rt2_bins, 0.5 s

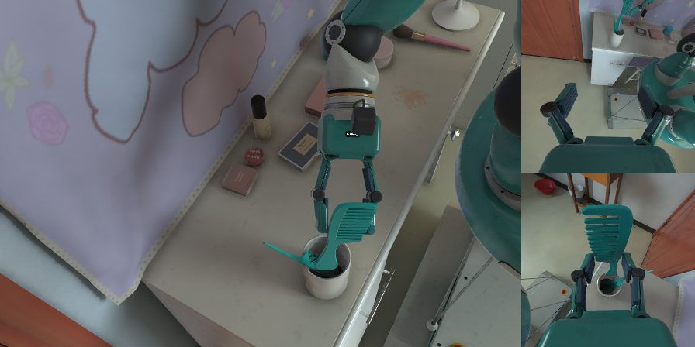R 364 -350 234, 77 35 -54, 50 -85 16, 46. L 484 75 331, -13 -80 -58, -98 3 18, 96. Camera 628 -247 796, -41 -35 -84, -51 85 -11

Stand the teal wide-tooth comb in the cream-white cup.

0 128 128 70 128 128 128 158 128 128 128 128 128 128 0
